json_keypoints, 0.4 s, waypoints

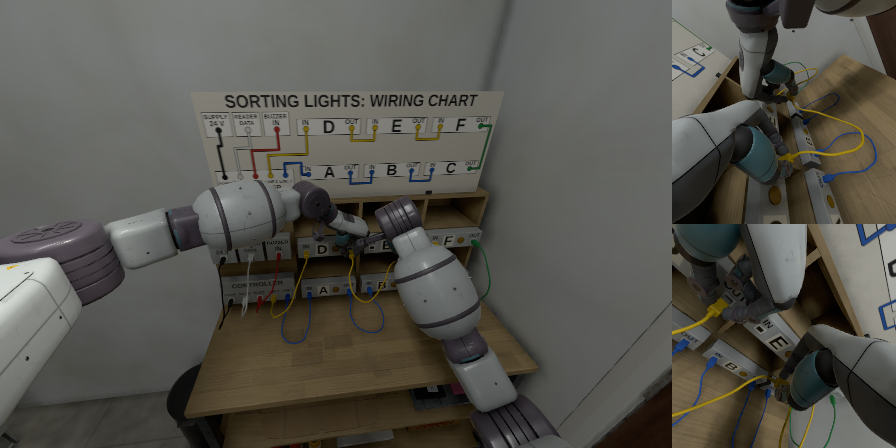R 779 -208 240, 8 -38 -92, 99 -4 10, 3, tips 21 41 153, 24 73 155, 9 56 80. L 805 -51 239, 27 0 -96, -24 97 -7, 2, tips 20 -42 153, 24 -73 154, 9 -56 79. Base. Head 0 29. Camera 156 0 695, 88 0 -48, 0 -100 0
{"right": {"points": [769.3, -163.1, 351.0, 767.5, -207.8, 239.1, 790.5, -208.7, 241.4], "thumb": [20.8, 41.0, 153.0], "index": [24.0, 73.1, 154.6], "middle": [9.0, 56.0, 79.5]}, "left": {"points": [771.6, -50.6, 354.6, 801.8, -40.0, 238.4, 807.2, -61.4, 240.0], "thumb": [19.6, -42.0, 153.4], "index": [24.0, -73.4, 154.2], "middle": [9.0, -55.7, 79.0]}, "base": [0.0, 0.0, 0.000], "head": [-0.001, 0.501]}

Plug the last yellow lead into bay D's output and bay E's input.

{"right": {"points": [769.2, -162.9, 351.1, 769.0, -207.8, 239.3, 788.9, -208.6, 241.4], "thumb": [21.7, 46.7, 151.7], "index": [25.0, 67.8, 152.9], "middle": [8.9, 55.5, 80.3]}, "left": {"points": [773.0, -50.5, 353.7, 803.5, -40.9, 237.6, 808.3, -60.3, 238.9], "thumb": [20.9, -49.6, 151.4], "index": [24.9, -65.9, 151.8], "middle": [9.0, -55.8, 79.2]}, "base": [-0.1, 0.0, 0.000]}
